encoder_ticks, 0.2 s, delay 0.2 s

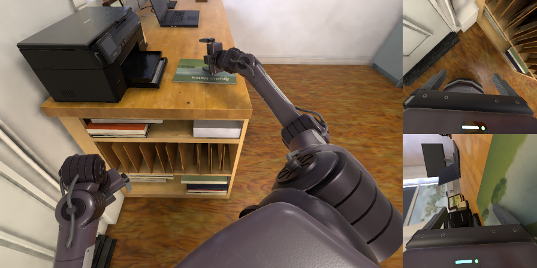R joints 26 58 1 70 -25 -15 -36, 692 -633 859, 94 -25 -24, -24 6 -97, 108. L joints 20 -5 -38 98 6 -110 33, 478 -25 660, 17 1 -98, 1 -100 0, 110. Torso joints 494. Head -44 46. Camera 112 -58 1205, 50 -48 -72, -69 -72 0
2341,2703,2058,2848,1764,1875,1642,108,2276,1990,1617,3169,2111,801,2426,110,494,1548,2573

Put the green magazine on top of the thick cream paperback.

2014,2724,2294,3101,1723,1875,1731,109,2278,1989,1617,3167,2111,800,2425,110,492,1548,2573
